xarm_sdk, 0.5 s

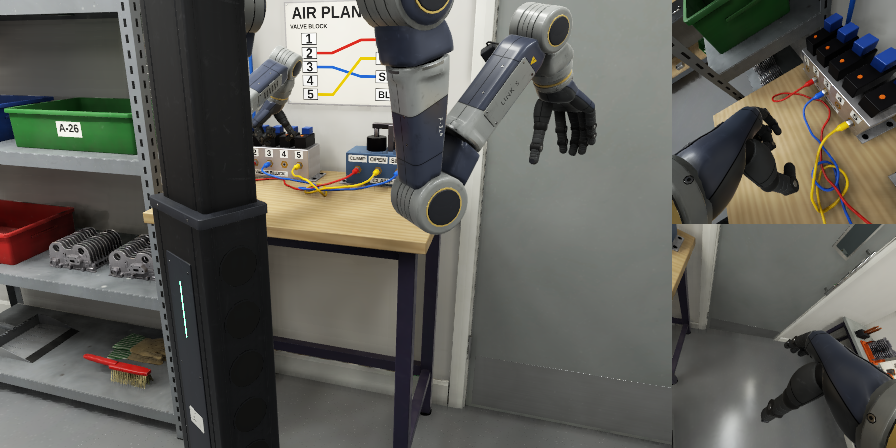R 417 -267 1071, 0 0 -100, 100 0 0, 96, tips 15 -12 123, 21 106 124, 4 106 125, -13 107 122, -28 104 102. L 373 495 986, 32 -10 -94, 45 -86 24, 31, tips 16 -15 109, 15 -79 111, 6 -44 74, -10 -41 65, -22 -39 59. Base. Camera -486 -710 1276, 62 70 -34, 75 -67 -1
right.set_servo_cartesian([416.6, -266.7, 1070.9, -179.9, 0.1, 90.0])
right.set_gripper_position(850)
right.move_thumb(15.0, -12.0, 123.1)
right.move_index(21.1, 105.6, 124.2)
right.move_middle(4.0, 106.2, 125.3)
right.move_ring(-12.5, 106.7, 121.6)
right.move_little(-28.1, 104.4, 102.2)
left.set_servo_cartesian([372.7, 495.0, 985.8, 165.5, -13.2, 31.0])
left.set_gripper_position(279)
left.move_thumb(15.6, -14.9, 109.3)
left.move_index(15.5, -79.1, 111.0)
left.move_middle(6.2, -43.6, 73.9)
left.move_ring(-9.8, -41.1, 64.8)
left.move_little(-21.5, -39.2, 59.0)
base.move(0.0, 0.0, 0.0)

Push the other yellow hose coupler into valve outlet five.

right.set_servo_cartesian([416.7, -266.7, 1071.0, -179.8, 0.1, 90.0])
left.set_servo_cartesian([335.5, 472.7, 1011.5, 165.6, -12.7, 31.0])
left.set_gripper_position(611)
left.move_thumb(16.2, 10.8, 124.1)
left.move_index(15.1, -105.9, 124.0)
left.move_middle(6.2, -43.7, 74.0)
left.move_ring(-9.8, -40.1, 65.8)
left.move_little(-21.3, -39.3, 58.9)
base.move(-0.1, -0.1, 0.0)
